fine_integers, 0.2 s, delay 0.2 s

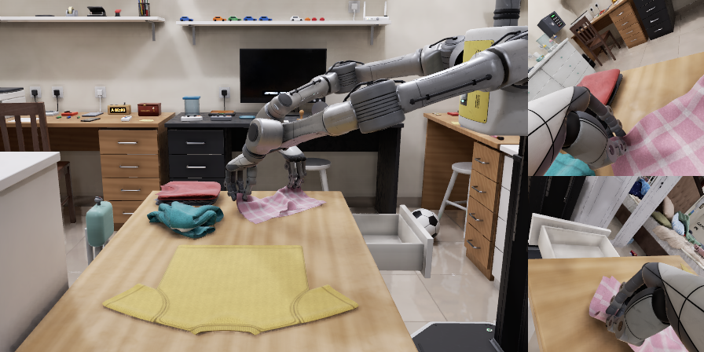R 619 -132 807, -2 3 -100, -59 81 3, 0, tips 18 46 132, 24 61 135, 6 61 134, -11 58 132. L 774 19 806, 2 -2 -100, -67 74 -3, 0, tips 18 -46 132, 24 -61 135, 6 -61 134, -11 -60 131. Base. Camera 677 1481 1222, 2 -97 -24, -100 -2 0
61851,-13211,80696,9709,-29760,-514,0,1807,4642,13177,2408,6061,13465,643,6118,13399,-1127,5846,13177,77392,1879,80591,-11340,29187,-467,0,1804,-4628,13188,2446,-6076,13456,641,-6122,13410,-1107,-5950,13118,0,0,0

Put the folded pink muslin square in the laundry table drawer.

60221,-11725,84559,9715,-29739,-521,38,1807,5296,12985,2335,5536,13281,640,5867,13330,-1128,5828,13173,76198,3545,84527,-11340,29203,-479,0,1804,-5222,12980,2364,-5485,13263,640,-5925,13307,-1107,-5768,13117,22,3,0
